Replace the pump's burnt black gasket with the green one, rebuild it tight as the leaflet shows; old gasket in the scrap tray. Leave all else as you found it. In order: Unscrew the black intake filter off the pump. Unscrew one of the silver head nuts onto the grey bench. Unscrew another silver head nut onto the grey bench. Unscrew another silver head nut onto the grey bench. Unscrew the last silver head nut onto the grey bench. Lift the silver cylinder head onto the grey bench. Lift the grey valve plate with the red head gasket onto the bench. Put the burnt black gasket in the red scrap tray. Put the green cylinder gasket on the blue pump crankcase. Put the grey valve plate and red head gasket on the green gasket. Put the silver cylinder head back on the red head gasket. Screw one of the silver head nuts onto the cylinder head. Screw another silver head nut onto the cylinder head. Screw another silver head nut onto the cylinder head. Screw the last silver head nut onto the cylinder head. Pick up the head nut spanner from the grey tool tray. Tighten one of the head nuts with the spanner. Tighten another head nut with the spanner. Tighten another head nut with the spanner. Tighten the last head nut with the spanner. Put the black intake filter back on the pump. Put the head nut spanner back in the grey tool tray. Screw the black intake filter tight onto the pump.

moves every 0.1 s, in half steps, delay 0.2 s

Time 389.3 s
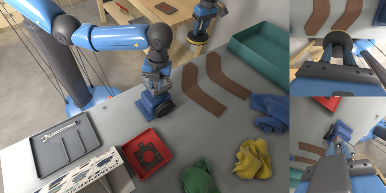C555 R510632351500600500400500500023e435584376 L567624429500600500407500463036e494577461

R498500501500384500500
R498500501500384500500
R500500500500384500500
R500500500500384500500
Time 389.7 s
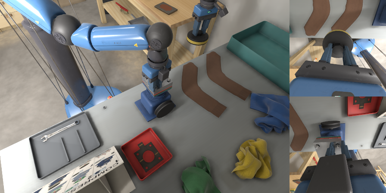C555 R510632351500600500438500422023e435584376 L567624429500600500407500463036e494577461

R500500500500382500500
R500500500500384500500
R500500500500384500500
R500500500500384500500
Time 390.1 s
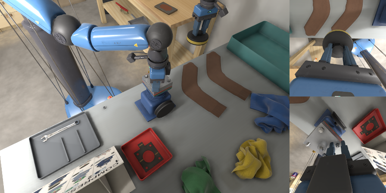C555 R510632351500600500522500402023e435584376 L567624429500600500407500463036e494577461

R500500500500384500500
R500500500500382500500
R500500500500382500500
R498500501500384500500
